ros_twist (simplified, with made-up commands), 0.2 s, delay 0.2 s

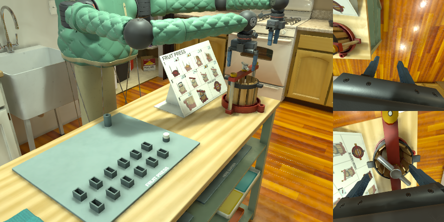R 853 125 204, 0 0 -100, 100 9 0, 110. L 875 445 263, 0 0 -100, 14 99 0, 50. Base. Camera 1396 -1097 615, -57 69 -45, 77 63 0

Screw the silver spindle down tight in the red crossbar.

right_twist: {linear: {x: 0.031, y: 0.012, z: -0.004}, angular: {x: 0.00, y: 0.01, z: 0.92}}
right_gripper: {position: 0.110}
left_twist: {linear: {x: 0.000, y: 0.000, z: 0.000}, angular: {x: 0.00, y: 0.00, z: 0.00}}
left_gripper: {position: 0.050}
cmd_vel: {linear: {x: 0.000, y: 0.000}, angular: {z: 0.00}}
